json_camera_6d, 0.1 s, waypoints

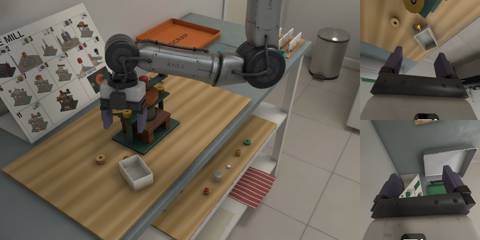R -496 -121 660, 0 80 60, 85 32 -42, 94. L -133 8 855, -2 89 45, 98 11 -16, 74. Base. Camera 1526, 0 -80 -60
{"right": {"position": [-0.496, -0.121, 0.660], "rotation": [0.530, -0.512, 0.676, 0.848, 0.318, -0.424], "gripper": 0.094}, "left": {"position": [-0.133, 0.008, 0.855], "rotation": [0.189, -0.438, 0.879, 0.982, 0.107, -0.158], "gripper": 0.074}, "base": [0.000, 0.000, 0.000]}

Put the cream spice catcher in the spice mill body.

{"right": {"position": [-0.496, -0.120, 0.661], "rotation": [0.530, -0.512, 0.676, 0.848, 0.318, -0.424], "gripper": 0.094}, "left": {"position": [-0.133, 0.015, 0.863], "rotation": [0.007, -0.436, 0.900, 1.000, -0.006, -0.011], "gripper": 0.074}, "base": [0.000, 0.000, 0.000]}
